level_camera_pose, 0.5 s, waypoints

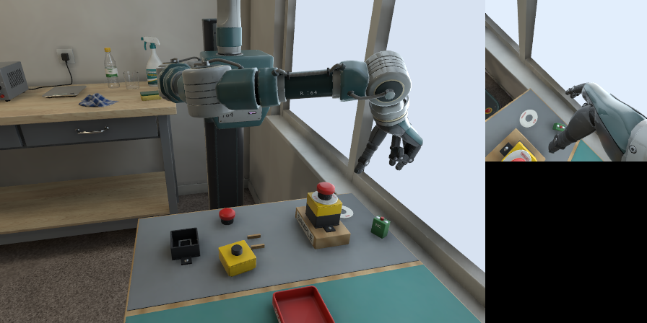R 296 310 617, -16 99 6, 88 11 46, 96, tips 15 -12 123, 24 105 124, 6 106 125, -10 40 66, -21 39 60. Base. Camera 465, 0 44 90, 100 0 0
R574577404484599506588511546096t500500500i500500500m500500500r500500500l500500500 B500500500

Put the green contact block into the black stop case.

R576592394500600500579500562096i499500500
